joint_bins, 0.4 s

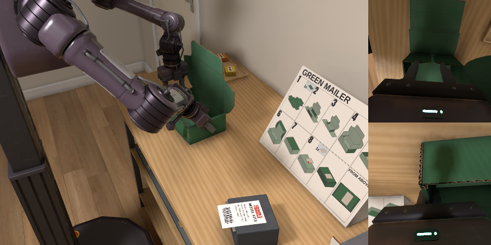R joints 40 34 -87 87 -11 -49 89, 517 -93 37, 57 5 -82, -12 99 -2, 11. L joints 57 29 -83 78 -75 -25 50, 467 130 79, -1 0 -100, 99 11 -1, 54. Torso joints 929. Base. Camera 68 -1075 860, 27 76 -59, 92 -38 -6

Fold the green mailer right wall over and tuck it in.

127 124 124 118 136 134 125 53 128 127 128 126 128 129 127 127 128 128 128 128
